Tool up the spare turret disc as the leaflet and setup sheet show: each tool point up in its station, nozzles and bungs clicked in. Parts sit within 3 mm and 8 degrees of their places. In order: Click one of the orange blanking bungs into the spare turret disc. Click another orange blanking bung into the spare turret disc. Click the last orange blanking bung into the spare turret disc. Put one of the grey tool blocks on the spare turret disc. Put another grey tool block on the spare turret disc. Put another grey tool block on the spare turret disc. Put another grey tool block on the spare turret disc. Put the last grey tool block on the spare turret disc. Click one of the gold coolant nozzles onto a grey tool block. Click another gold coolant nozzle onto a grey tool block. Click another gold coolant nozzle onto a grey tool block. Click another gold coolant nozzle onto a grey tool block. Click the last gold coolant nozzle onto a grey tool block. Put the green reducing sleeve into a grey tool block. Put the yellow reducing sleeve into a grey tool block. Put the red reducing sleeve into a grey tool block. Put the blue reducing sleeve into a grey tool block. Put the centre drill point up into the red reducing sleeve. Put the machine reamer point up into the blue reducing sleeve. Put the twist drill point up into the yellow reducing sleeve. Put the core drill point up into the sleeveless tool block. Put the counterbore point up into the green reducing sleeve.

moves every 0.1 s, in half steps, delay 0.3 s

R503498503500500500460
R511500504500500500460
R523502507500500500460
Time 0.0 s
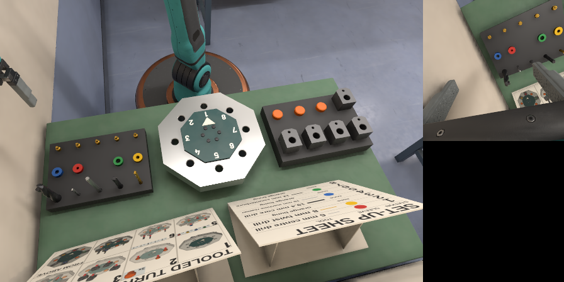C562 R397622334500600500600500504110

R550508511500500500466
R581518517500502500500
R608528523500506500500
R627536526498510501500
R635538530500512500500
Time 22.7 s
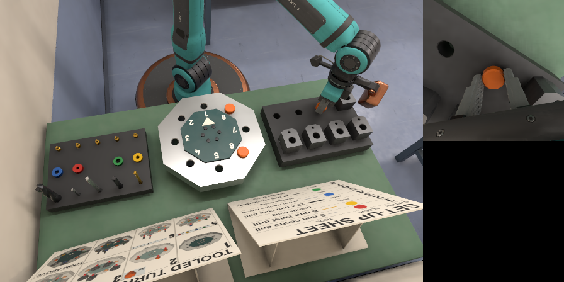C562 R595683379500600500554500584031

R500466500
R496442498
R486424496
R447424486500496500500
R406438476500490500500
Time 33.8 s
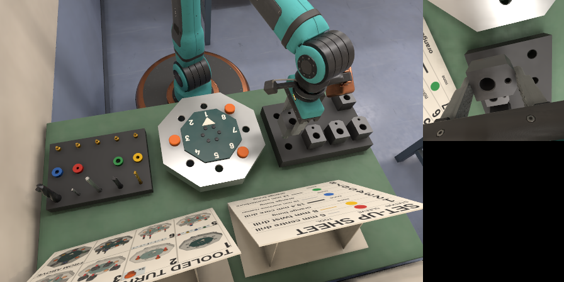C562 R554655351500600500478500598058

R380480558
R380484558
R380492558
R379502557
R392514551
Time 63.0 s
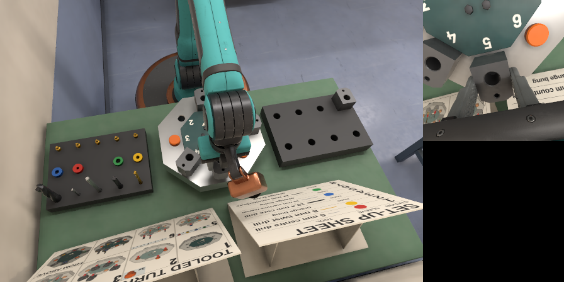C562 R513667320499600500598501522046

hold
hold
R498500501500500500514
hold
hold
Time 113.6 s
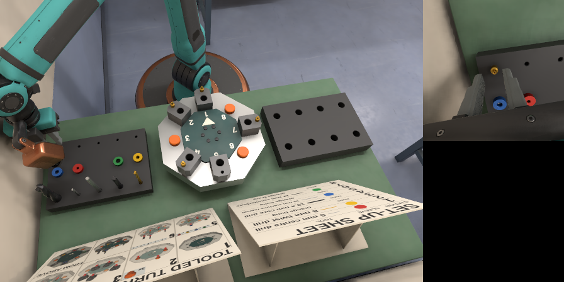C562 R395678340500600500595500530028

R504534499
R504542499
R503534497
R503518500
hold
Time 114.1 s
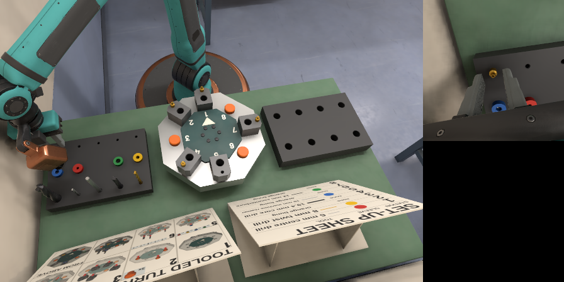C562 R395684340500600500595500530028

hold
R501498502
hold
hold
hold
R501496502498500501472
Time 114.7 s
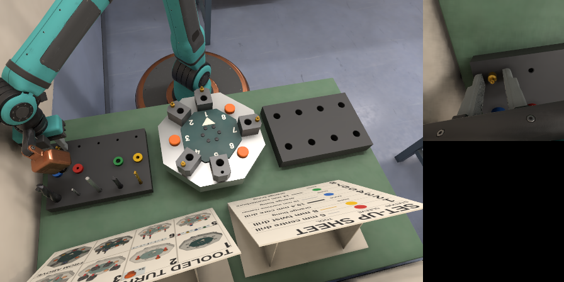C562 R395686339500600500595500530028

hold
hold
hold
R501490502
R501478502
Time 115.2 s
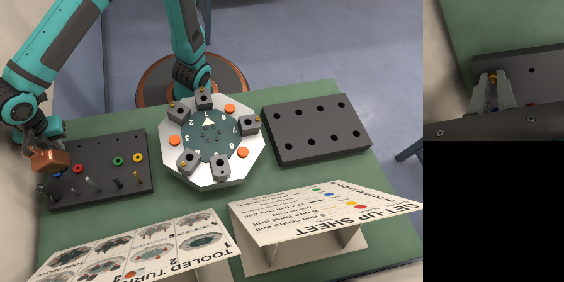C562 R395686339500600499595500530011

R504458499
R509436498
R534424491500508500500
R571422483500522500500
R609434479500538500500
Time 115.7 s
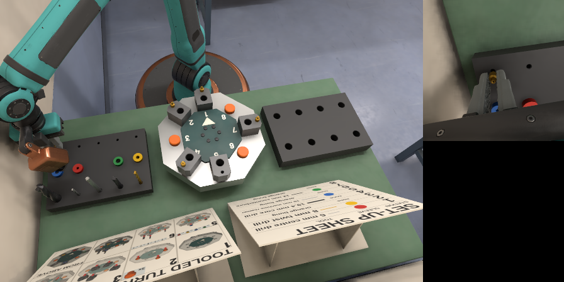C562 R396680339500600499595500530011

R629446475500554500500
R638458476499564498500
R639468475500570497500
R639472475499570498500
R638476476499570498500
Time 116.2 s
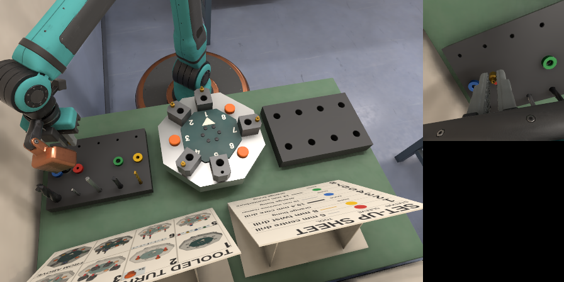C562 R418666334499600500600501498011

R639476478499572498500
R639476475499572498500
R641478471499572498500
R640480469499570498500
R640480469500570497500
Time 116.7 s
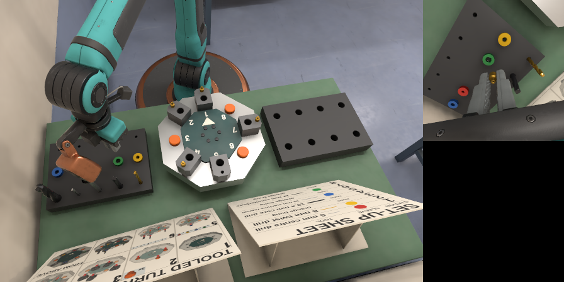C562 R450661329499600500583501445011

R640480469500572497500
R640478469500572497500
R637478472499572498500
R632480473499568498500
R631490474500560497500
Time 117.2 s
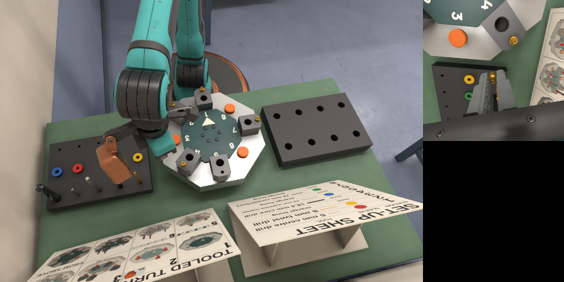C562 R482656322499600500541500409011

R616506475500546497500
R592524480502530499500
R560534488500516500500
R532534495
R512526498499502498500
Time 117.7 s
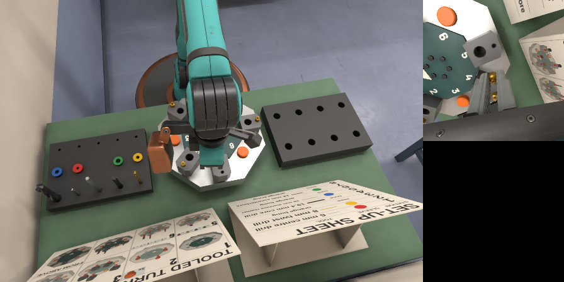C562 R509656317499600500499500400011

hold
hold
hold
hold
hold
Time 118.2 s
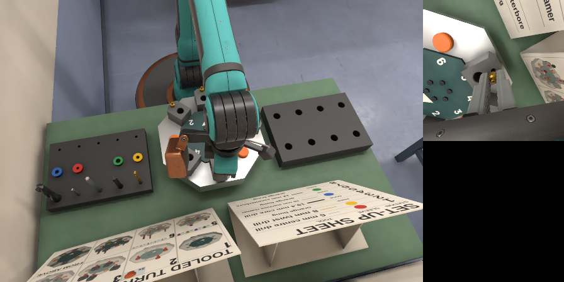C562 R514661316500600500496500400011

R498498501
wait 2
R498500501
R498504501
R497506503
R498506504
R500504503
R500506503
R500506503
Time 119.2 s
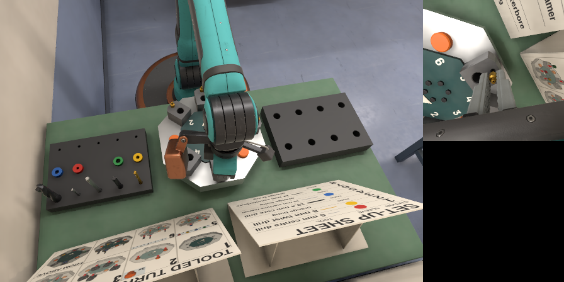C562 R513662316500600500496500400011

R500506503
R500510503
R498516504
R498518504
R500516503
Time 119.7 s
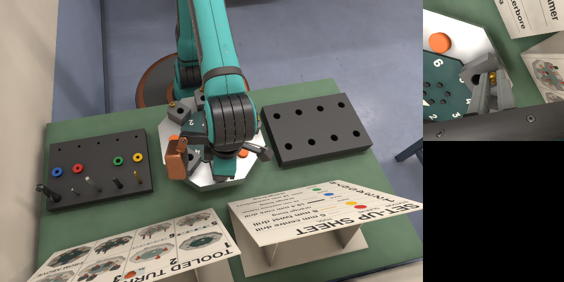C562 R513664316500600499496499400011

R500510503
hold
R500508503
R498504504
hold
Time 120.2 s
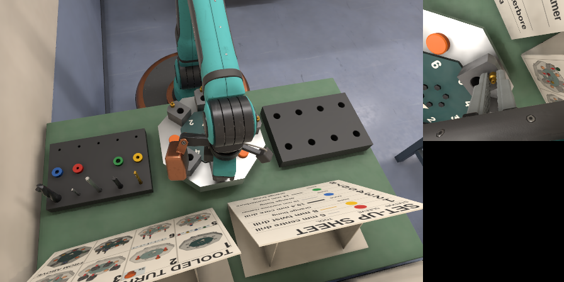C562 R513665316500600499496499400011

R498502504
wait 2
R500500503502500499509
R498498501
R498496501
R498494501
hold
R500494503498500501509
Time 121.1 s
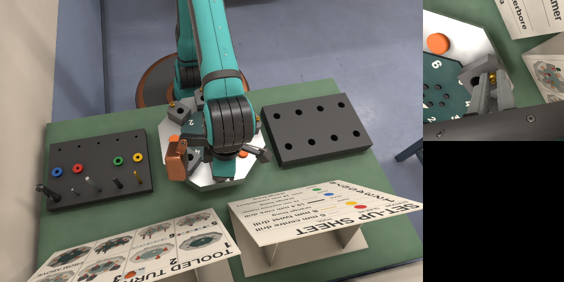C562 R513665316501600500496500400011

hold
R500494503500500500509
hold
hold
hold
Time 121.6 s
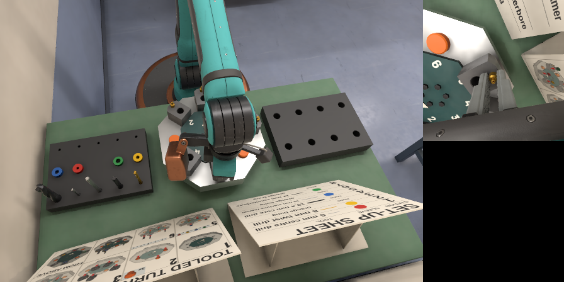C562 R513665316500600500496500400012

R498496501500500500516
hold
hold
hold
R500492503
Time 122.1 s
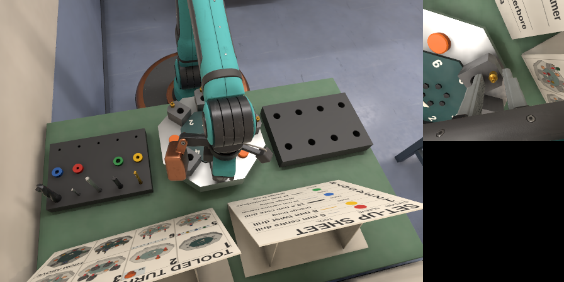C562 R513665316500600500496500400028

R500480503
R484466505500502500513
R456456510500504500500
R420462516500508500500
R388478524500514500500
R367496530498518501500
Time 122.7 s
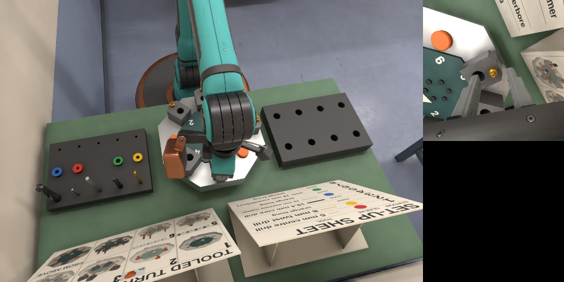C562 R510660316500600500495500400041

R360508533498520501500
R358516535498518501500
R356518534501514502500
R356520534501508502500
R357522533
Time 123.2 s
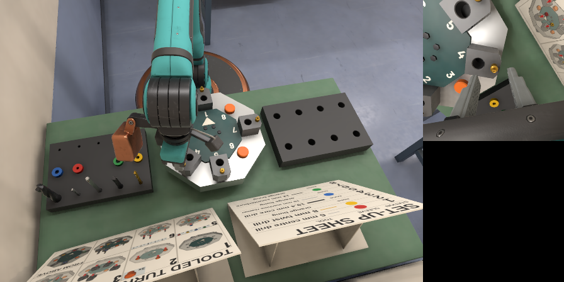C562 R482659322501600499482500402041

R364534532
R373552531
R395570526
R426576516
R459568510
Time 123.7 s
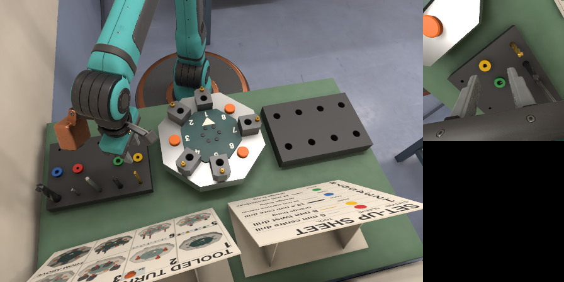C562 R450666329501600500479500402041

R483550504
R496530501
hold
hold
hold
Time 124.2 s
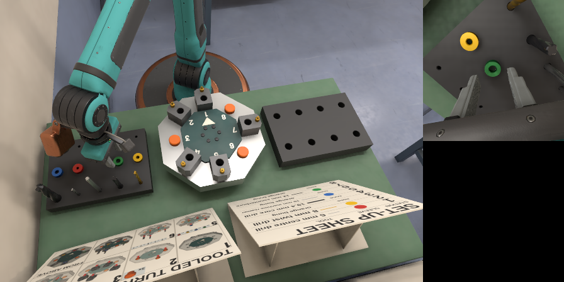C562 R440680330501600500479500402041

hold
hold
hold
R504498502
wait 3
R500512503
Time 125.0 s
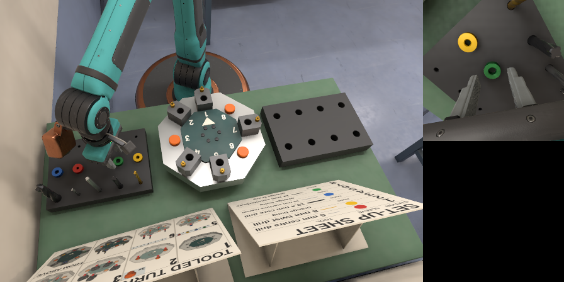C562 R440680330500600500479500402041

R500526503
R501534504
R503528503
R503516503
hold
hold
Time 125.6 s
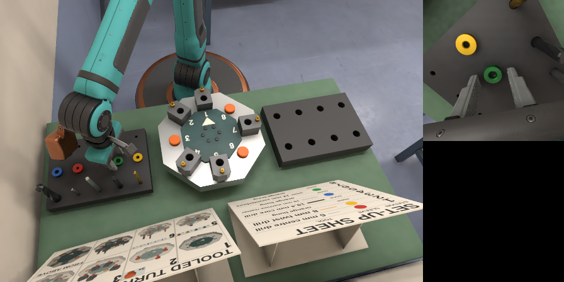C562 R440685331500600500479500402041

hold
R501498502498500501460
hold
hold
hold
R501490502
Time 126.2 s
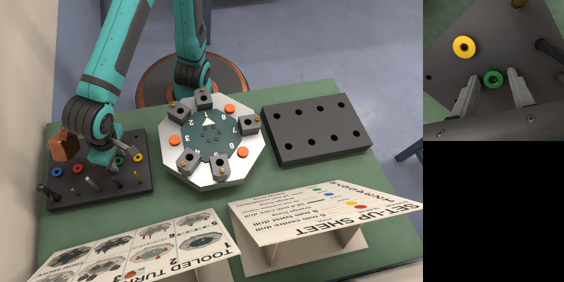C562 R440687331500600500479500402026

R501476502
R502456499
R500436500
R511422504
R533412512
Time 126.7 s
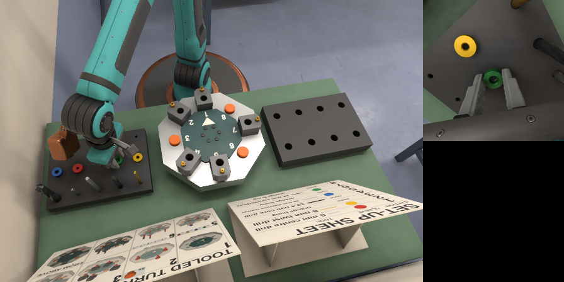C562 R440683331500600499479499402026

R569416522
R602428531
R626448535502500499500
R639464535
R641474535
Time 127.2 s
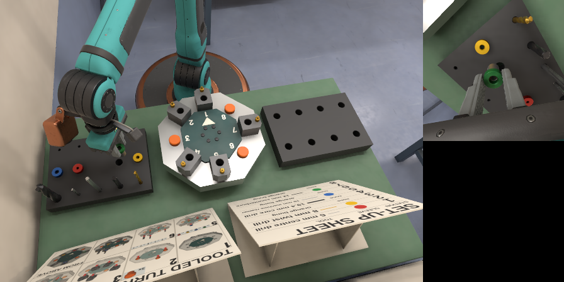C562 R450666334499600499479499402026

R642476539
R644476541
R644478538
R644478535
R644476535
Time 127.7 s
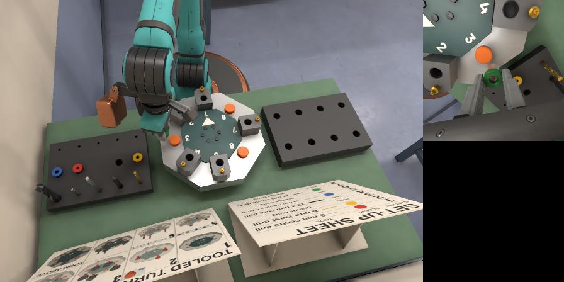C562 R482659342499600500479500402026

R643474537
R640476531
R628484525
R608496523
R579506521
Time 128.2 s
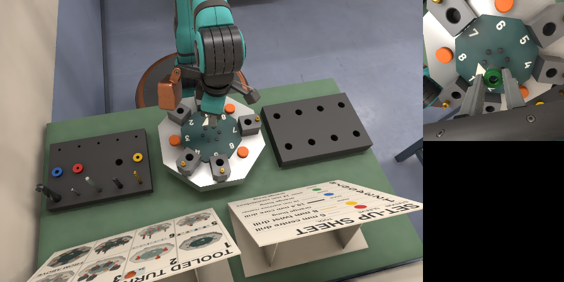C562 R514654350499600500479499402026

R548516515
R525516508
hold
hold
hold
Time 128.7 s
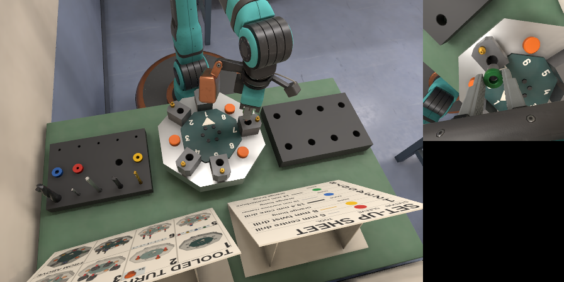C562 R531655354500600500479500402026

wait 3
R498498501
hold
hold
R500502500
R503504500
R503506500
R501504502
R501504502
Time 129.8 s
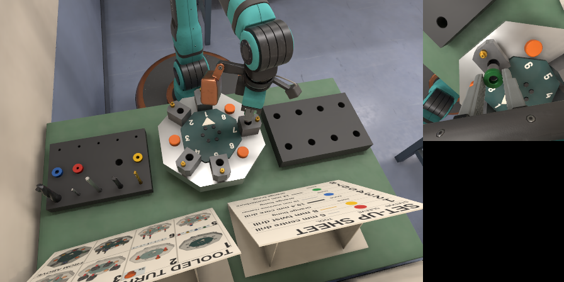C562 R532656354500600500479500402026

R500504503
R500506503
R498506501
R498504501
R498504501
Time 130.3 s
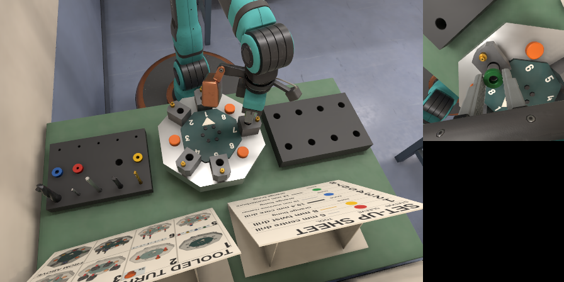C562 R532658354500600500479500402026

R500510503
R500520503
R498526501
R498524501
R500520503
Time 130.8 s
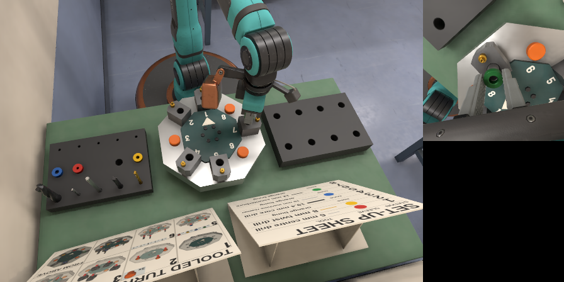C562 R532661354500600500479500402026

R498516504
hold
R498502504
hold
hold
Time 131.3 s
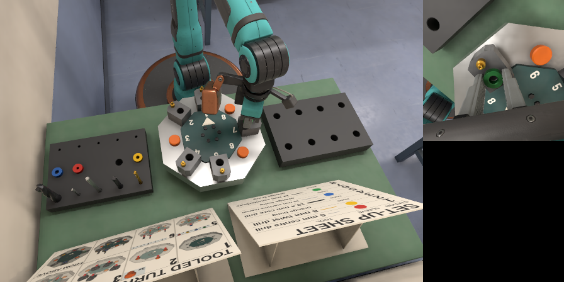C562 R532666354500600500479500402026

R500500503500500500515
hold
hold
hold
R498492501
R500478503
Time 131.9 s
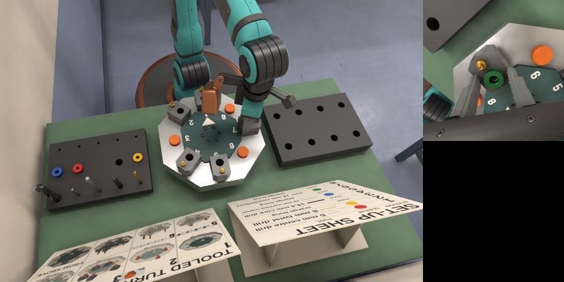C562 R532666354500600500479500402041

R482468497500502500500
R449462487500504500500
R407472474500508500500
R374486471500512500500
R357500469500516500500
R351506468498520501500
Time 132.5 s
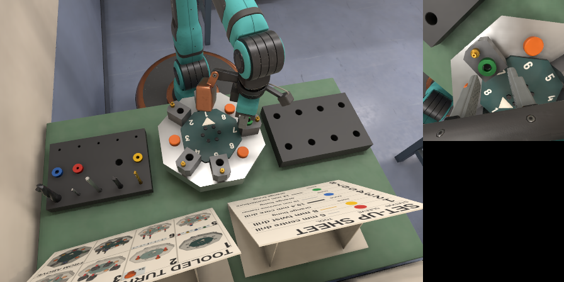C562 R524660352500600500477500403041

R351510466500520503500
R350512464500520503500
R350514464500520503500
R351516466500520503500
R360526467500520503500
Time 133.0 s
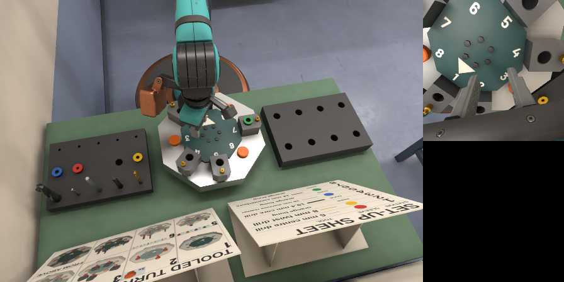C562 R492661343501600500463501407041

R370542469500520503500
R389560474500518503500
R415574484500512503500
R447572491500506503500
R472556497
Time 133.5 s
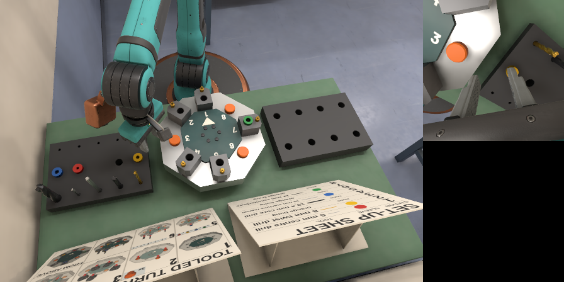C562 R461669335501600500449501414041

R490534500
hold
R501502502498502501500
hold
hold
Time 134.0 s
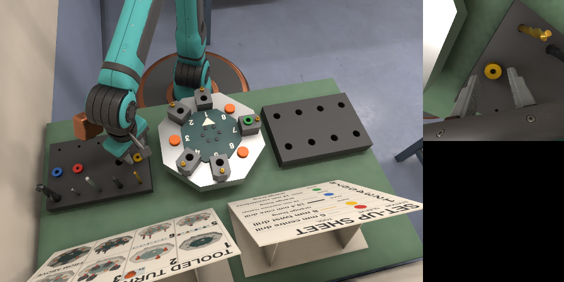C562 R454681334500600500447500415041

hold
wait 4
R501510502
R503524503
R503530503
R501524502
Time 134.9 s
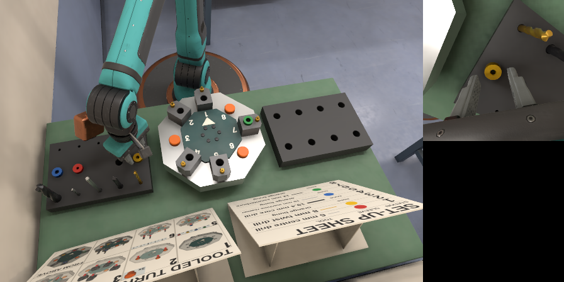C562 R454681334500600500446500416041

R501514502
hold
hold
hold
R501498502500500500460
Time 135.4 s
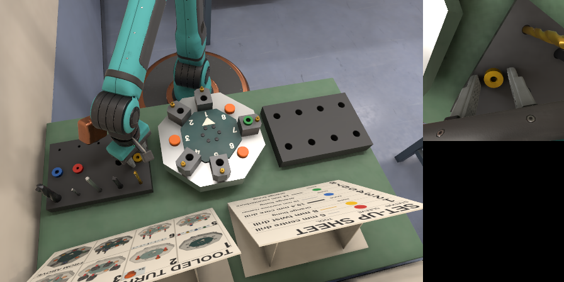C562 R454687334500600500446500416041

hold
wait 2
R501494502
R501482502
R501466502
R500444503
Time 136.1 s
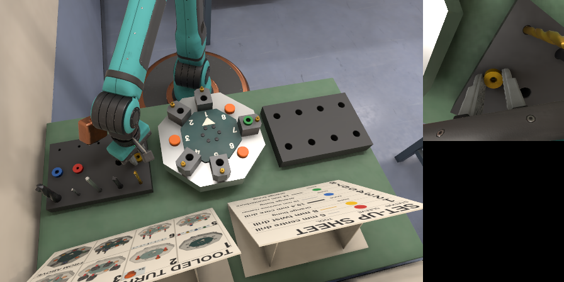C562 R454687334500600500446500416026

R504424505
R523410522
R550406542
R576412565
R587418579
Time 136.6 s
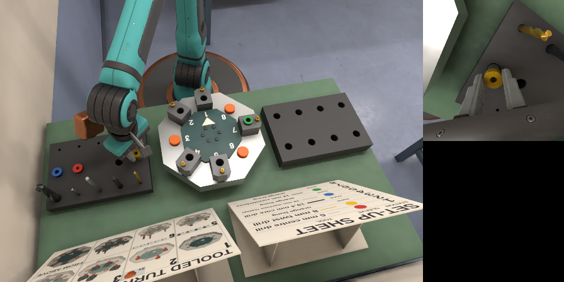C562 R454676334500600500446500416026

R593426590
R591434594
R586456585
R575482571
R552508545
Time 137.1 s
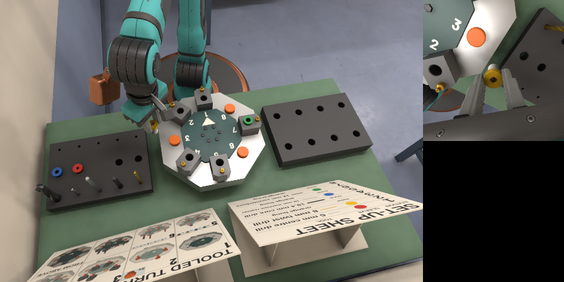C562 R472657350499600499446499416026

R530518525
R512516508
hold
R500500503
hold
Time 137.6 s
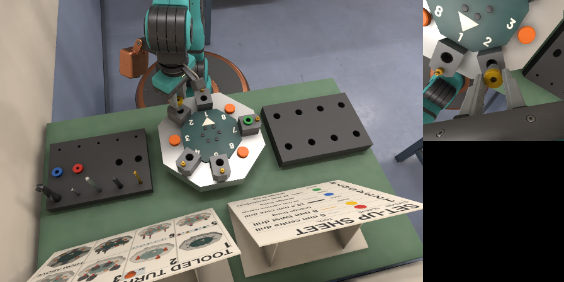C562 R485656362500600500446500416026

hold
R498500501
R500504500
R499506498
R500506500
R498504501
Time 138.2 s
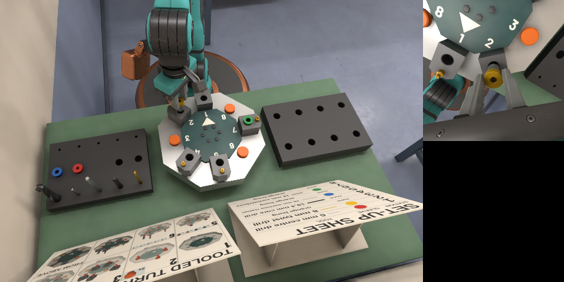C562 R485657362500600500446500416026

R498504504
R500504503
R500504503
R501510502
R498516501
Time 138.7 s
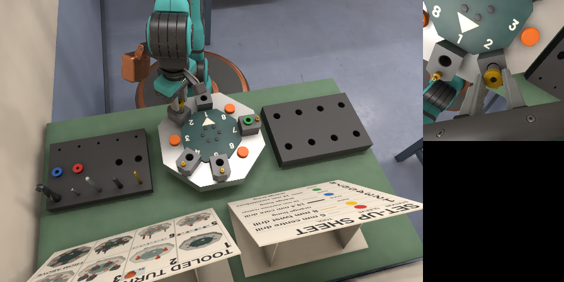C562 R484658362500600500446500416026

R498522501
R498524501
R498522501
R497518503
hold
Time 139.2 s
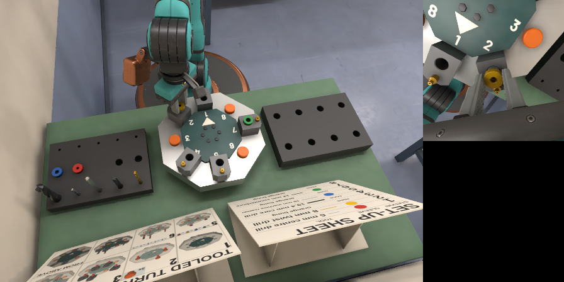C562 R484663362500600500446500416026

hold
R498500501
hold
hold
R497498503500500500515
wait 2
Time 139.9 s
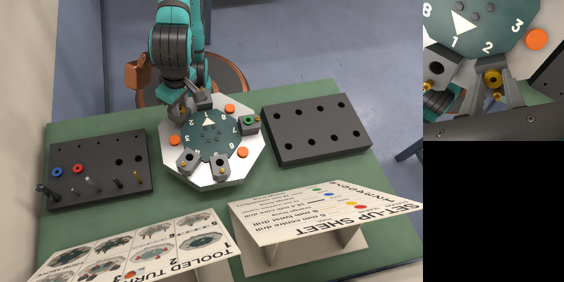C562 R484665362500600500446500416026

hold
R501496502
R501484502
R497470500
R476456489
R447452473498504501500
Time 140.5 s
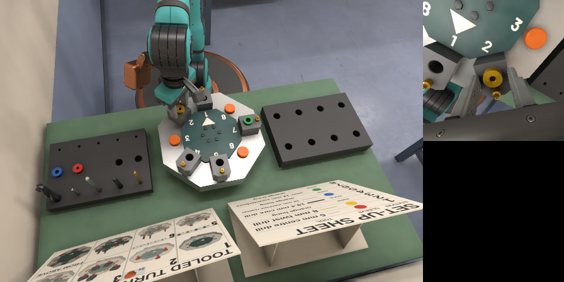C562 R484665362500600500446500416041

R415472455500510500500
R392498443500516500500
R376520436500520500500
R369530436500520503500
R369536439500520503500
